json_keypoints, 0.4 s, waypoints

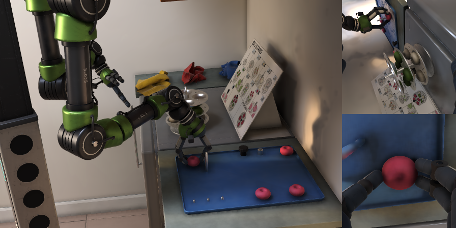R 413 -151 883, -1 0 -100, -89 45 1, 37, tips 0 -28 146, 12 27 147, -12 27 146. L 345 298 986, 18 -92 -35, 30 39 -87, 126, tips 0 75 145, 12 -74 147, -12 -74 147. Base. Camera -230 -1378 1704, 38 82 -42, 89 -45 -7
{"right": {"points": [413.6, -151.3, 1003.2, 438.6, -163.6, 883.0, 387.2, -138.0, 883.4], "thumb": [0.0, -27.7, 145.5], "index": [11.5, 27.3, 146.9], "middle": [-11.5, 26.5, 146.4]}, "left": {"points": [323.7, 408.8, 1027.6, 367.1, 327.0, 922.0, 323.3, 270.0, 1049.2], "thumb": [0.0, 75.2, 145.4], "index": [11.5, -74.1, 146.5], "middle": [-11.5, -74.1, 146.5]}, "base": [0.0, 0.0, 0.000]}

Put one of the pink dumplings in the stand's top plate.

{"right": {"points": [414.0, -141.6, 1052.8, 432.3, -150.6, 932.7, 394.3, -131.7, 933.0], "thumb": [0.0, -24.0, 144.8], "index": [11.5, 23.5, 146.1], "middle": [-11.5, 24.3, 146.6]}, "left": {"points": [322.7, 409.2, 1027.6, 366.4, 327.9, 921.7, 323.8, 270.3, 1049.1]}}
